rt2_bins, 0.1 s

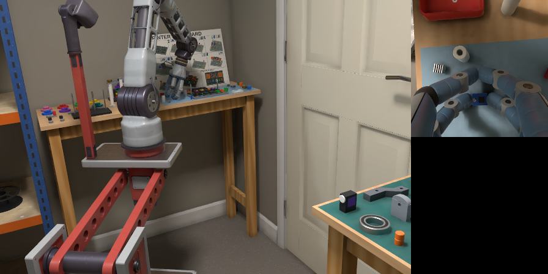R 713 -21 873, -20 34 -92, 85 52 0, 0, tips 18 -7 146, 18 6 146, -18 16 146, -18 -17 146. Base. Camera -1076 -506 1272, 93 17 -32, 16 -98 -6

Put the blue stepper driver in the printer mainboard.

0 128 128 134 128 128 128 255 128 128 128 128 128 128 128 128 128 128 128 128 128 128 128
